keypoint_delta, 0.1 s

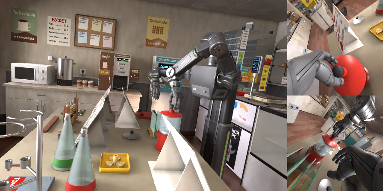R 117 235 1332, 0 98 -22, 14 -21 -97, 30, tips 13 18 104, 18 61 106, 4 60 105, -10 61 102, -23 62 92. L 201 236 1123, -9 98 19, -42 -21 88, 44, tips 12 -11 104, 20 -67 106, 6 -68 105, -8 -34 55, -18 -33 50. Base. Camera 508, 2 17 99, 99 -11 0

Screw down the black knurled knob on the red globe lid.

R500500500499501505500499496t500500501i500500500m500500500r500500500l500500500 L500500500508504484492497517t501489500i500512499m500511500r500500500l500500500 B500500500
